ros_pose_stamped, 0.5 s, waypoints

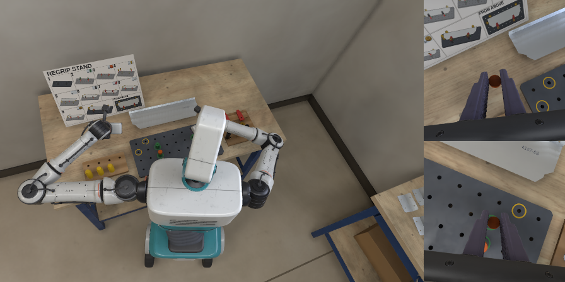R 462 -18 73, 35 24 -91, 58 -81 1, 21. L 404 378 153, 57 4 -82, 7 -100 0, 21. Base. Camera -293 88 1328, 48 -14 -87, -1 -99 15
right_pose: {position: {x: 0.4620, y: -0.0184, z: 0.0728}, orientation: {x: -0.930, y: -0.299, z: -0.206, w: 0.062}}
right_gripper: {position: 0.0209}
left_pose: {position: {x: 0.4042, y: 0.3783, z: 0.1535}, orientation: {x: -0.954, y: -0.035, z: -0.299, w: 0.010}}
left_gripper: {position: 0.0208}
base: {forward: 0.0000, left: 0.0000, turn_left: 0.000}

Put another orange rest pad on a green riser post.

right_pose: {position: {x: 0.4617, y: -0.0163, z: 0.0652}, orientation: {x: -0.928, y: -0.303, z: -0.207, w: 0.064}}
right_gripper: {position: 0.0000}
left_gripper: {position: 0.0000}
